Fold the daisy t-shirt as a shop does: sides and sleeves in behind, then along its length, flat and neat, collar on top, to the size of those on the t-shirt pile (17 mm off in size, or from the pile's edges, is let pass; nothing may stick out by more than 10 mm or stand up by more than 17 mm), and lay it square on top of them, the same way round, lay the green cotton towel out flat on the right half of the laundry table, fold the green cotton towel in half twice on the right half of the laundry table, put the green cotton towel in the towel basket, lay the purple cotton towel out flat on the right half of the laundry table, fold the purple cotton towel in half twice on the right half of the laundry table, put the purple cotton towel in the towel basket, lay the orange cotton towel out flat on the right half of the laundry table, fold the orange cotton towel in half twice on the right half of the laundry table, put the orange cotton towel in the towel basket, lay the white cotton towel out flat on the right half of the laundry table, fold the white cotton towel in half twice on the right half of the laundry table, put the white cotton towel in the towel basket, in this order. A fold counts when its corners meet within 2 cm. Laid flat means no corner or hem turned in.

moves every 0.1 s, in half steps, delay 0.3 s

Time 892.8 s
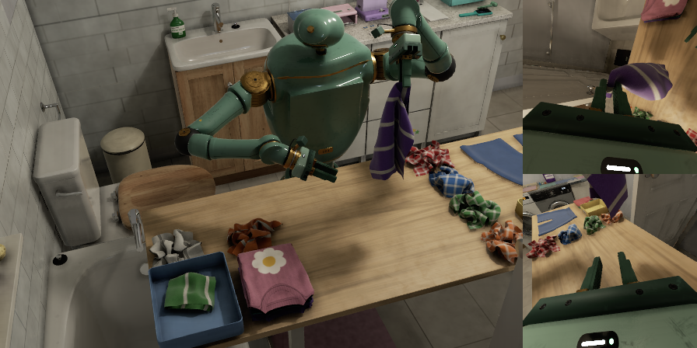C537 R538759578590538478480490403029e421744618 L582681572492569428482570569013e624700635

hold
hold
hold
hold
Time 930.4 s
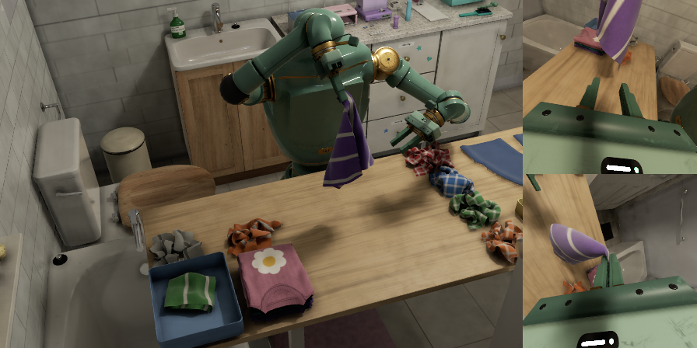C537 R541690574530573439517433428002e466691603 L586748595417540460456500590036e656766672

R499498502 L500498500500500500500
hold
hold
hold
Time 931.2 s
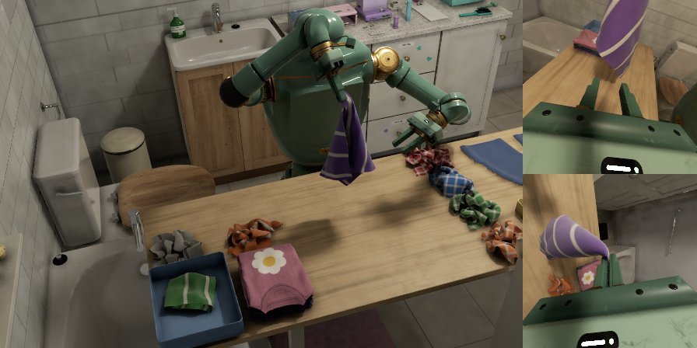C537 R541690575531572438532431435002e465692602 L587747594416539462458500591036e656766671

hold
hold
hold
hold
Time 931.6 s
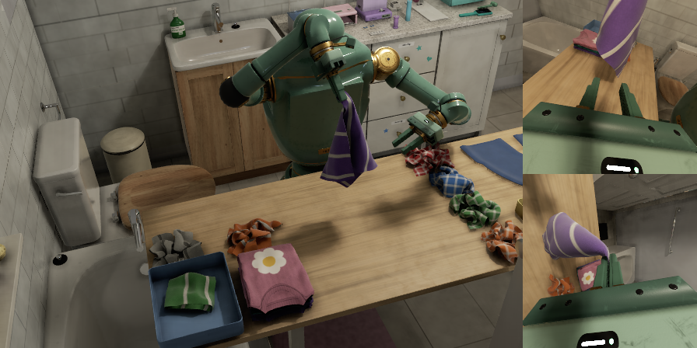C537 R541690575531572438532431435002e465692602 L587747594416539462458500591036e656766671

hold
hold
hold
hold
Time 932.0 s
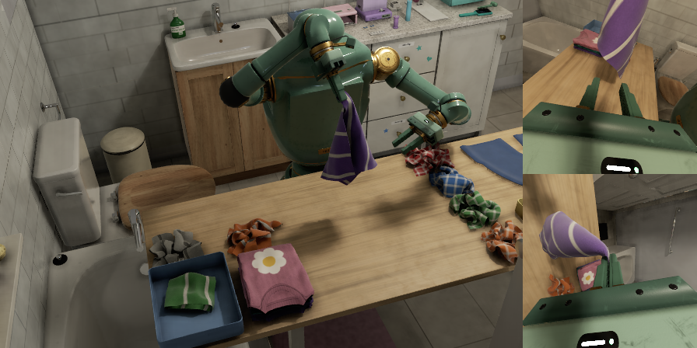C537 R541690575531572438532431435002e465692602 L587747594416539462458500591036e656766671

hold
hold
hold
hold
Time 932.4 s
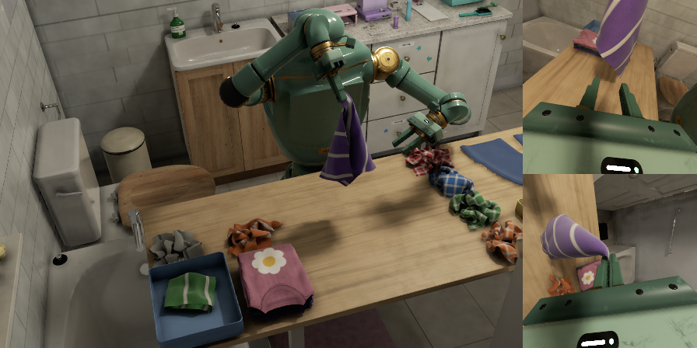C537 R541690575531572438532431435002e465692602 L587747594416539462458500591036e656766671

hold
hold
hold
hold
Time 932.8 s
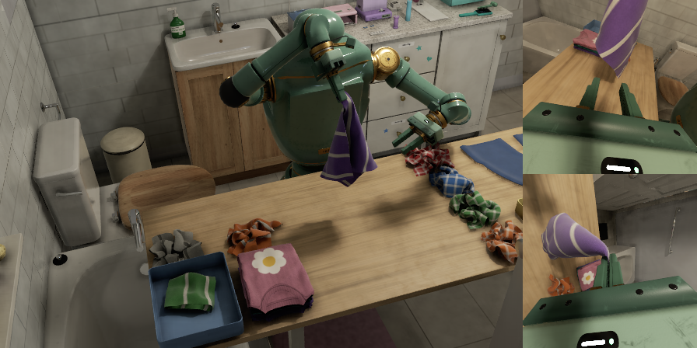C537 R541690575531572438532431435002e465692602 L587747594416539462458500591036e656766671

hold
R500500500503506495500
R501500498506514492500
R501498496509522487500
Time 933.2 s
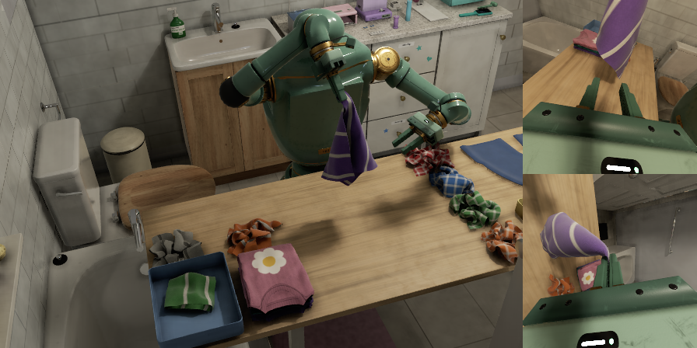C537 R541690575531572438532431435002e465692602 L587747594416539462458500591036e656766671

R502498493512528482500
R502498493511530480500
R500500494512530482500
R500498494512530482500
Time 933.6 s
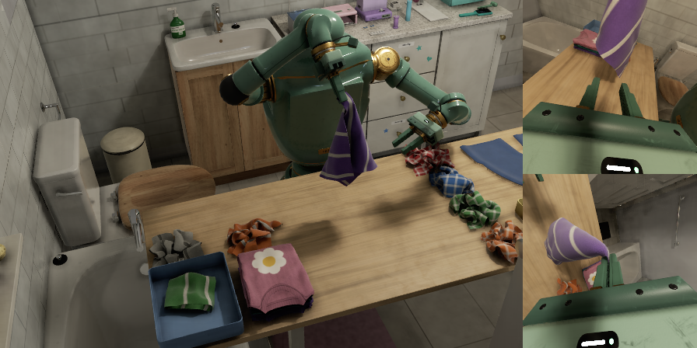C537 R541690574529573438518432429002e465691603 L587747594416539462458500591036e656766671

R500498494514530482500
R501498496514530482500
R501500496511530480500
R501498496511530480500
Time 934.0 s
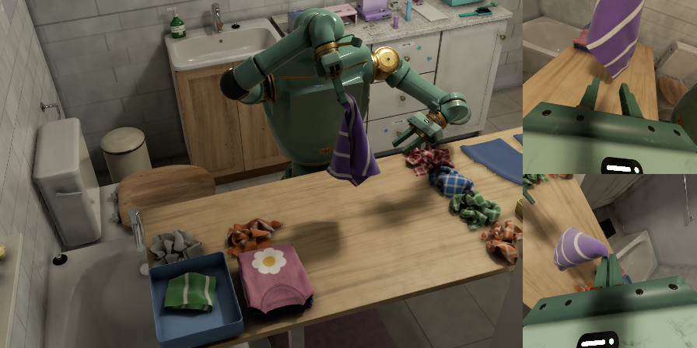C537 R542690572525575438492438422002e466687605 L587747594416539462458500591036e656766671

R501498496512530482500
R501500496514530482500
R501498498514530482500 L500500500
R500498500515528481500
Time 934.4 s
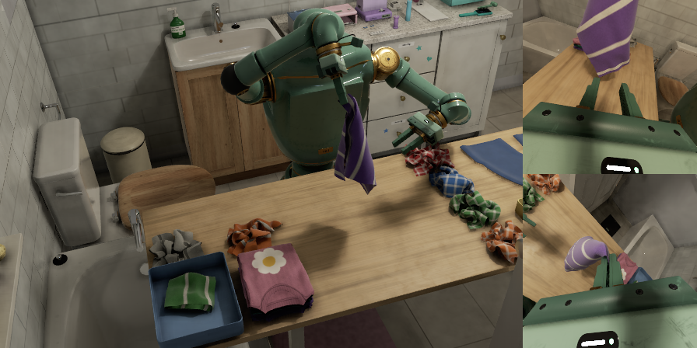C537 R542690571522577440466448421002e467684607 L587747594416539462458500591036e656766671

R501498502515526481500e505492505
R502500499517526481500
R504500499522526481500
R506500500522526481500
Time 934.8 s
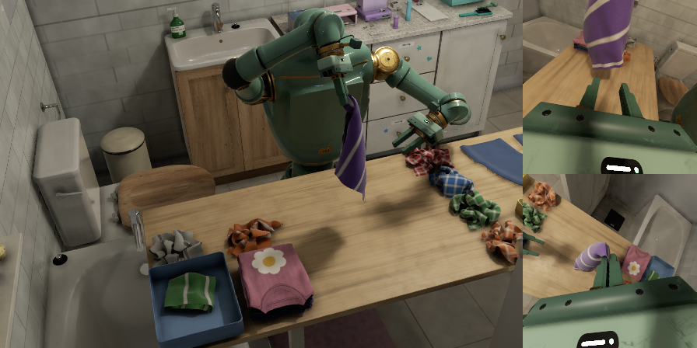C537 R542690570520580444443463426002e468681609 L587747594416539462458500591036e656766671

R507498502520524482500
R505498503519524480500
R507500502521526480500
R507500502522526481500
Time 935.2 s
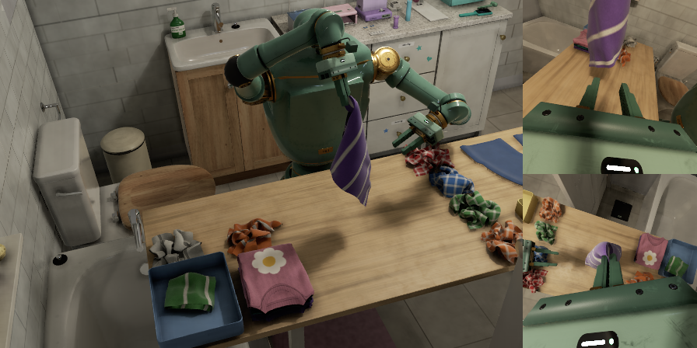C537 R543690570522585452426483435002e470680610 L587747594416539462458500591036e656766671

R511500501520524482500
R511500503519524480500
R510502506519524480500
R509500504522526481500
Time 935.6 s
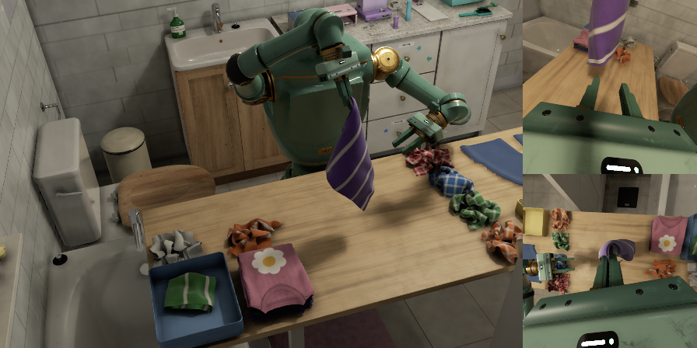C537 R545690570527589462413505451002e472678611 L587747594416539462458500591036e656766671

R509500504522526481500
R511500503520524482500
R509500504519524480500
R509500504521524480500
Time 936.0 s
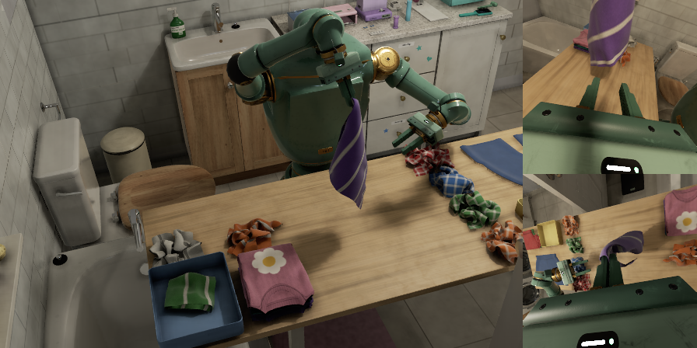C537 R547691571532590470408522468002e472678611 L587747594416539462458500591036e656766671

R509502504522524481500
R509500502525524487500
R507500504529522492500e519506493
R507500504529522494500e523514487
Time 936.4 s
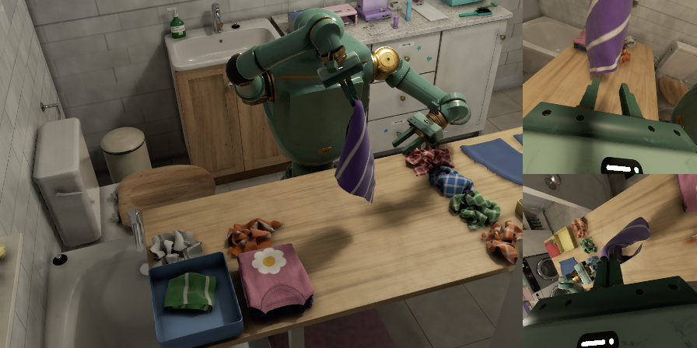C537 R549691571540589477408539490002e471679610 L587747594416539462458500591036e656766671

R507502504529522494500e523520485
R507500504529522494500e523522485
R508500506529522494500e523520485
R507500509529522494500e520522484
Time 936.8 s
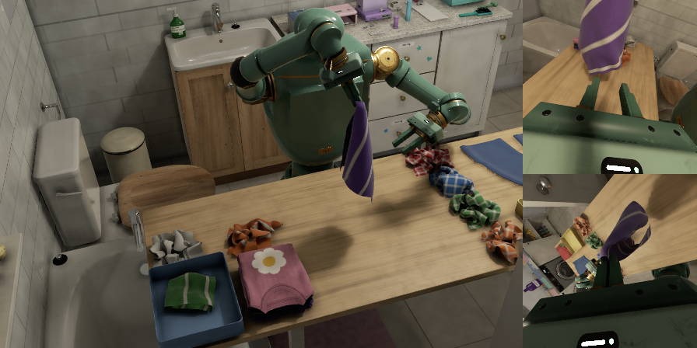C537 R551691572543590488412544514002e474680609 L587747594416539462458500591036e656766671

R506502507529522494500e515520487
R508502506529522494500e515520487
R508500508529522494500e515526486
R508498508529520494500e517528485
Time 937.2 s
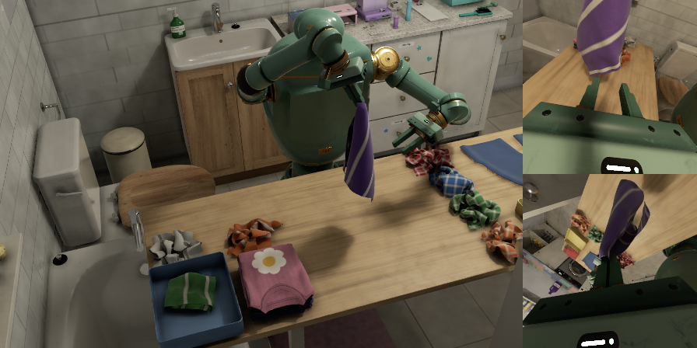C537 R553692573547588501418543538002e479685606 L587747594416539462458500591036e656766671

R508498508529520494500e513528486 Le495506497
R508500508531522493500e509526487
R508502508531522493500e499524490
R508498508529522492500e495520489
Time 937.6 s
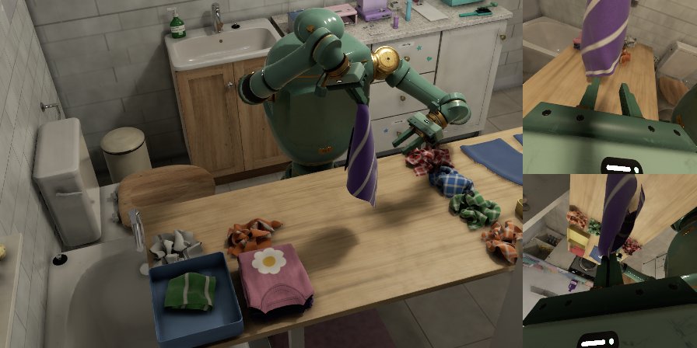C537 R555692574552585512428536559002e482690603 L587747594416539462458500591036e656766671

R507498510529522492500e490522488 L499498502
R507498510529522494500e487520491
R507502509529520494500e485520490
R507500509521516494500e478512496
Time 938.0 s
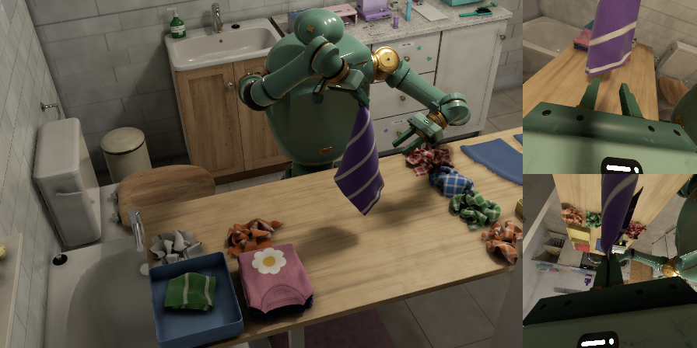C537 R557692576559578521441524577002e482695600 L587747594416539462458500591036e655767670

R506504507515512494500e476510496
hold
hold
R499498502500502500500
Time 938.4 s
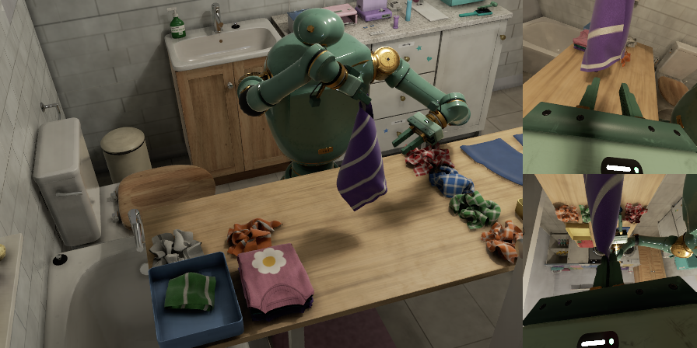C537 R558692577566571526453511588002e479699599 L587747594416539462458500591036e655767670

hold
hold
hold
hold
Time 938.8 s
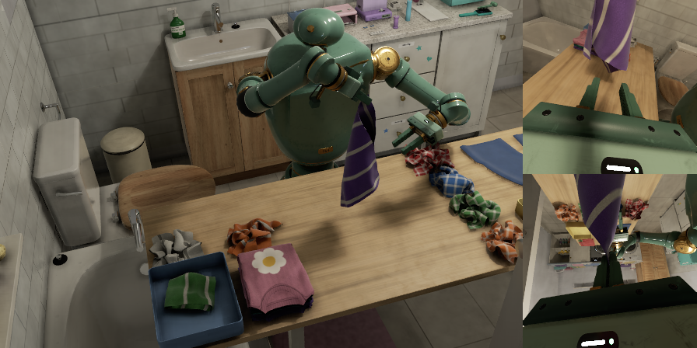C537 R559692577567569526455510589002e477699598 L587747594416539462458500591036e655767671

hold
hold
hold
hold
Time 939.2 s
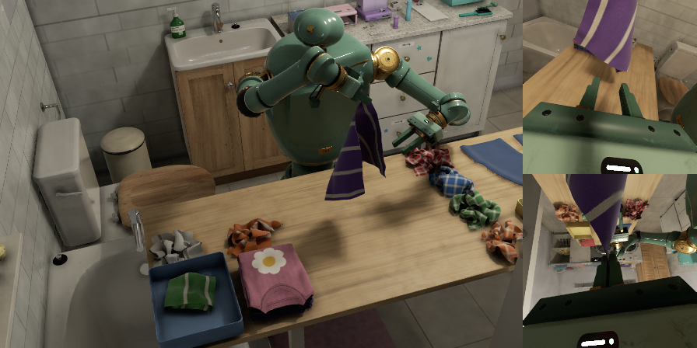C537 R559692577567569526455510589002e477699598 L587747594416539462458500591036e655767671

hold
hold
hold
hold
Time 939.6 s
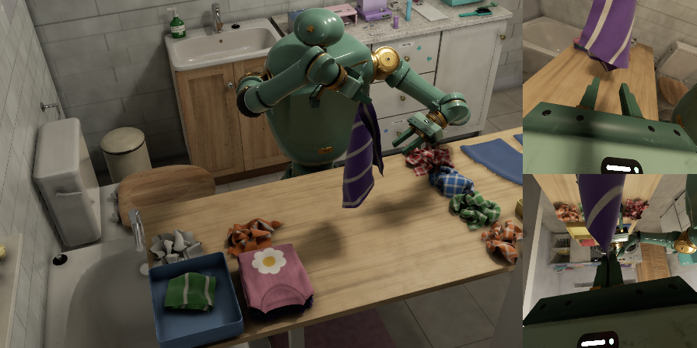C537 R559692577567569526455510589002e477699598 L587747594416539462458500591036e655767671

hold
hold
hold
hold
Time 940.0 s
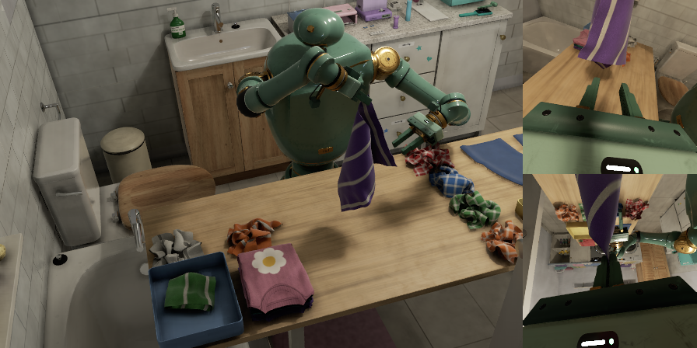C537 R559692577567569526455510589002e477699598 L587747594416539462458500591036e655767671

hold
hold
hold
hold
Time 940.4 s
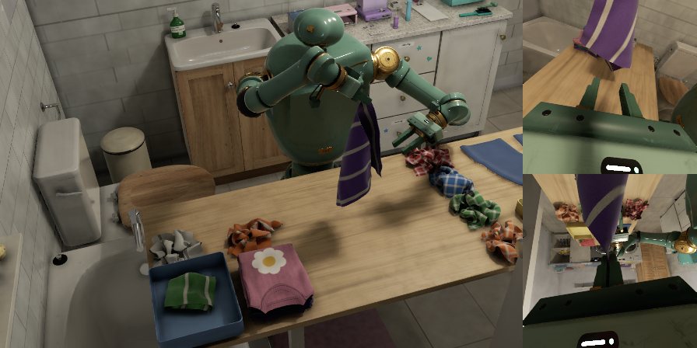C537 R559693577567569526455510589002e477699598 L587747594416539462458500591036e655767671

hold
hold
hold
hold
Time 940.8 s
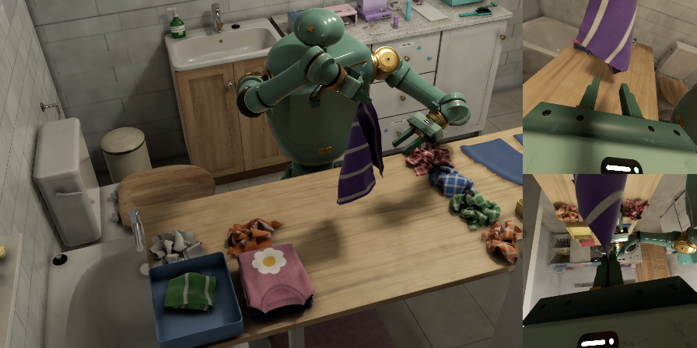C537 R559693577567569526455510589002e477699598 L587747594416539462458500591036e655767671

hold
hold
hold
hold
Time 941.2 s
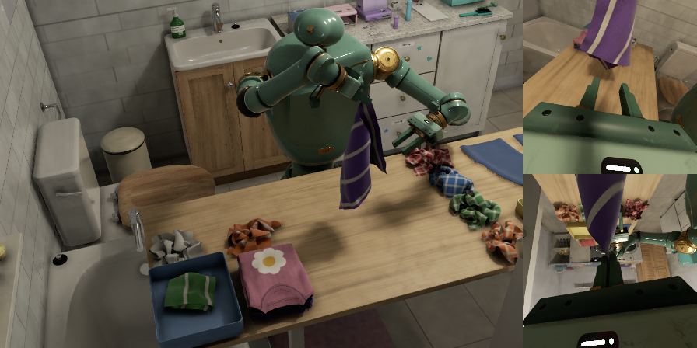C537 R559693577567569526455510589002e477699598 L587747594416539462458500591036e655767671

hold
hold
hold
hold
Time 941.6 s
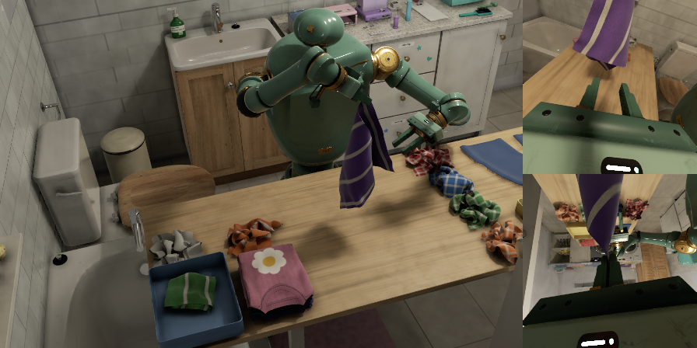C537 R559692577567569526455510589002e477699598 L587747594416539462458500591036e655767671

hold
hold
hold
hold
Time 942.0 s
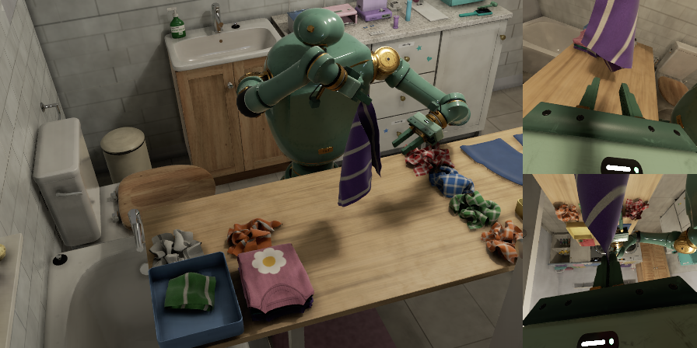C537 R559692577567569526455510589002e477699598 L587747594416539462458500591036e655767671

hold
hold
hold
hold
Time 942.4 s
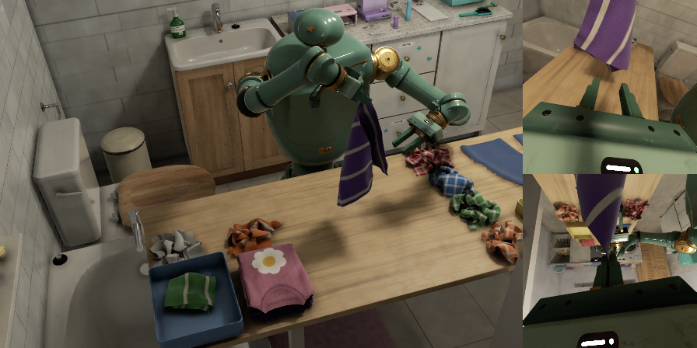C537 R559693577567569526455510589002e477699598 L587747594416539462458500591036e655767671

hold
hold
hold
hold
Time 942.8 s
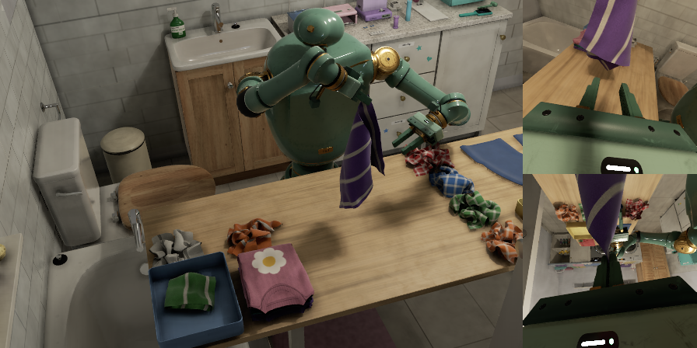C537 R559693577567569526455510589002e477699598 L587747594416539462458500591036e655767671

hold
hold
hold
hold
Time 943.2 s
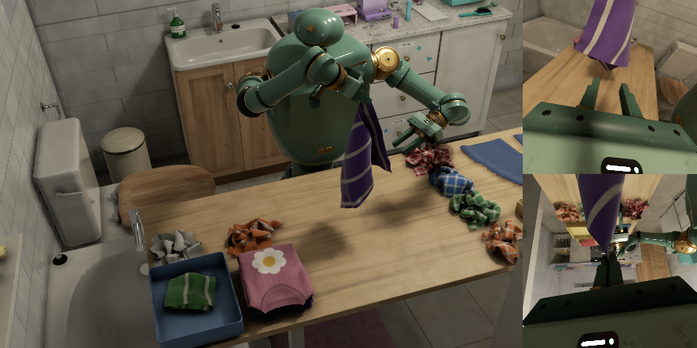C537 R559693577567569526455510589002e477699598 L587747594416539462458500591036e655767671

hold
hold
hold
hold
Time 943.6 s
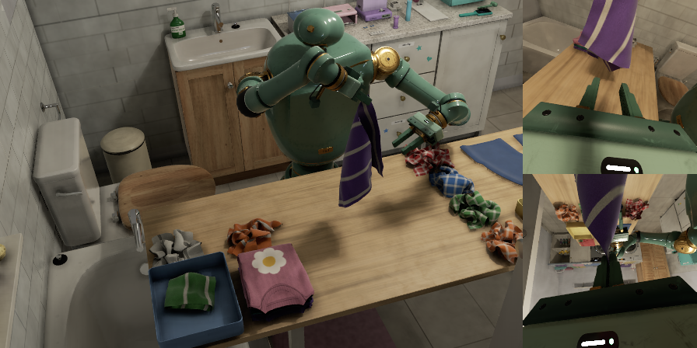C537 R559692577567569526455510589002e477699598 L587747594416539462458500591036e655767671

hold
hold
hold
hold
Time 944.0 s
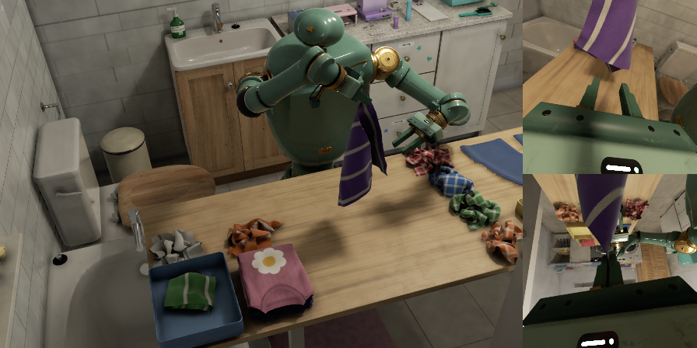C537 R559693577567569526455510589002e477699598 L587747594416539462458500591036e655767671

hold
hold
hold
hold
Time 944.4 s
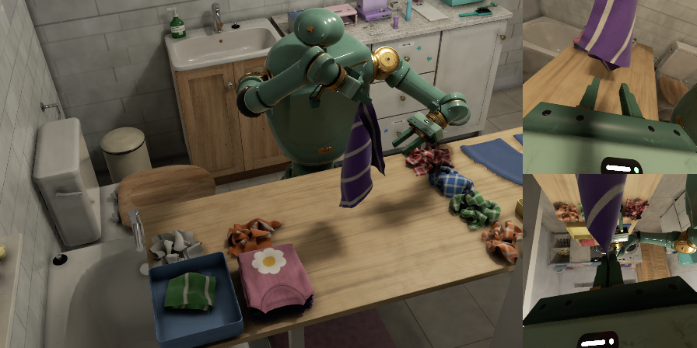C537 R559693577567569526455510589002e477699598 L587747594416539462458500591036e655767671

hold
hold
hold
hold
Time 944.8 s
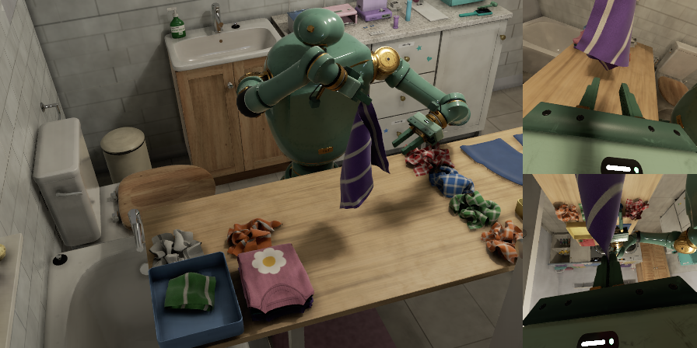C537 R559693577567569526455510589002e477699598 L587747594416539462458500591036e655767671

hold
hold
hold
hold
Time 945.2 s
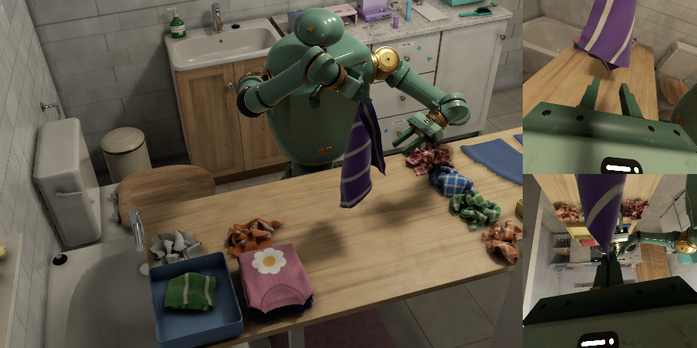C537 R559693577567569526455510589002e477699598 L587747594416539462458500591036e655767671

hold
hold
hold
hold
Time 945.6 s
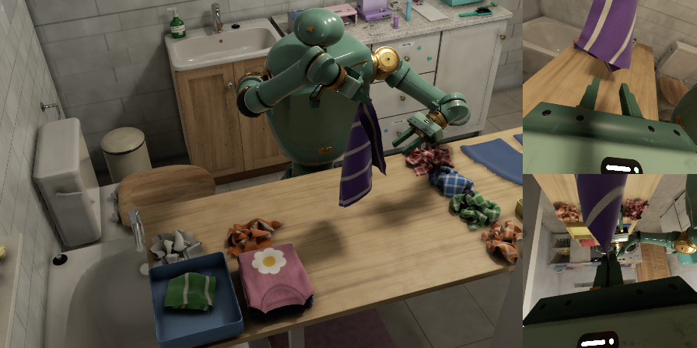C537 R559693577567569526455510589002e477699598 L587747594416539462458500591036e655767671

hold
hold
hold
hold
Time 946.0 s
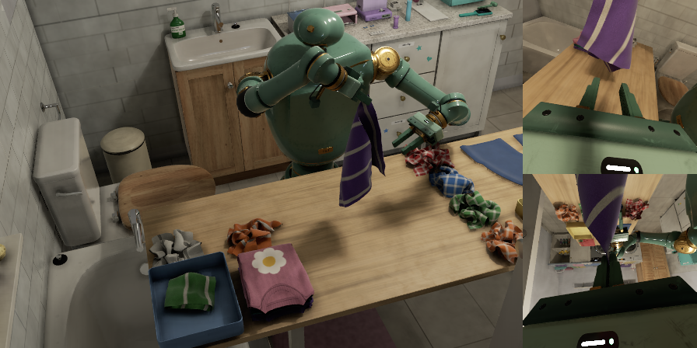C537 R559693577567569526455510589002e477699598 L587747594416539462458500591036e655767671

hold
hold
hold
hold
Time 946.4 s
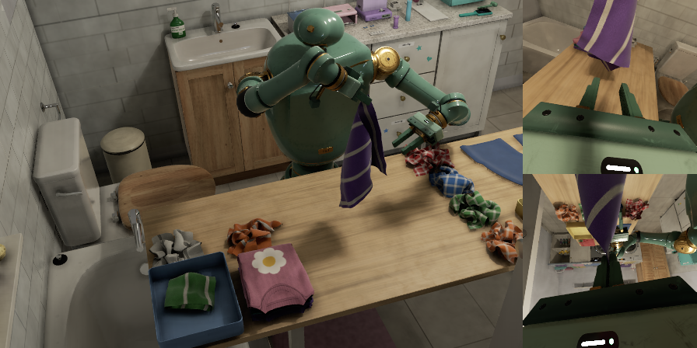C537 R559692577567569526455510589002e477699598 L587747594416539462458500591036e655767671

hold
hold
hold
hold
hold
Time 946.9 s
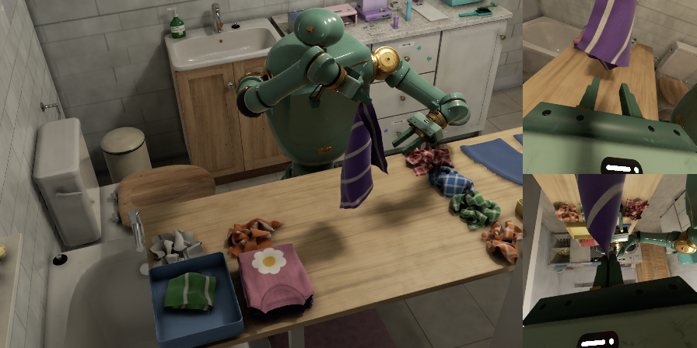C537 R559693577567569526455510589002e477699598 L587747594416539462458500591036e655767671

hold
hold
hold
hold
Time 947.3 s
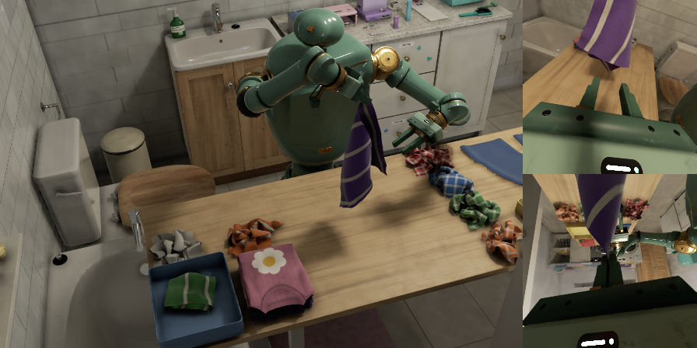C537 R559693577567569526455510589002e477699598 L587747594416539462458500591036e655767671

hold
hold
hold
hold
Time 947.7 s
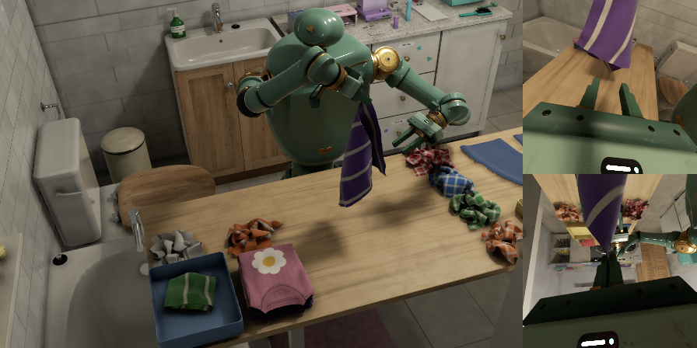C537 R559693577567569526455510589002e477699598 L587747594416539462458500591036e655767671

hold
hold
hold
hold
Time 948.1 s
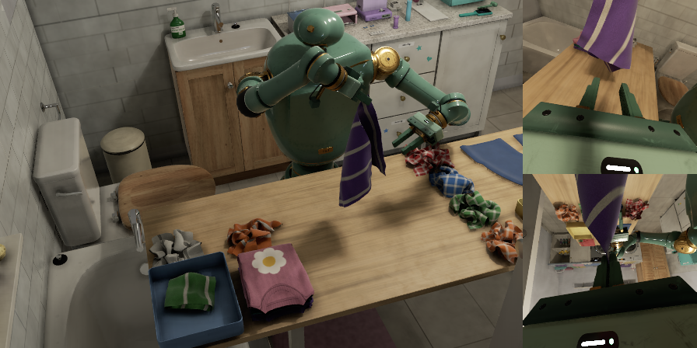C537 R559693577567569526455510589002e477699598 L587747594416539462458500591036e655767671

hold
hold
hold
hold
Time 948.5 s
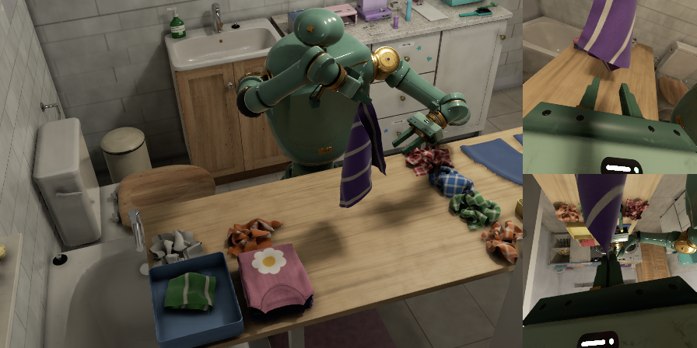C537 R559692577567569526455510589002e477699598 L587747594416539462458500591036e655767671

hold
hold
hold
hold
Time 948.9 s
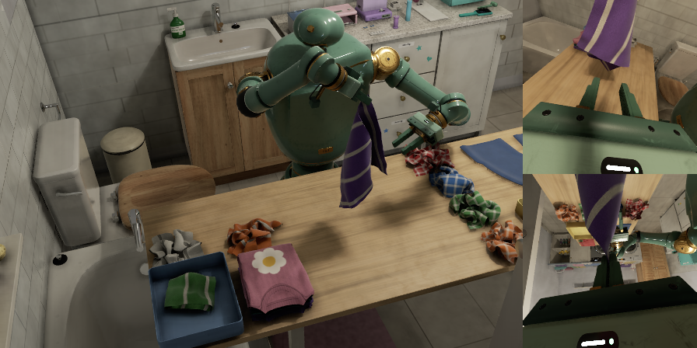C537 R559693577567569526455510589002e477699598 L587747594416539462458500591036e655767671

R495500505498496501500 L498500501500502500500
R490500507496492499500 L498500499501504502500
R486502508491488496500 L499500498501506502500
R486504510488486495500 L500500500498506501500
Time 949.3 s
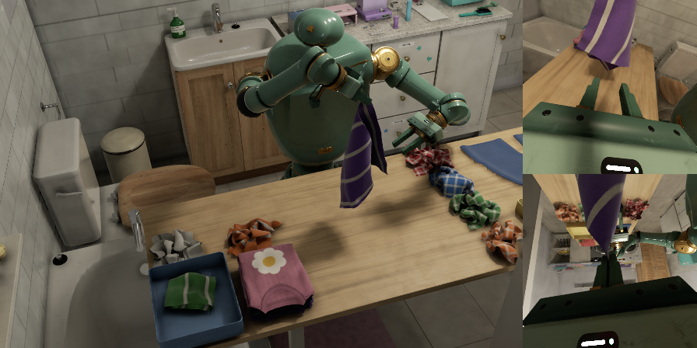C537 R559693577567569527455510589002e477699598 L587747594416539462458500591036e655767671

R484506511488486495500 L500502500498506501500
R483506513486486496500e486520494 L500502500499508502500e496502495
R480508512486484494500 L500502500501508502500
R479508508486484494500 L498504499501508502500
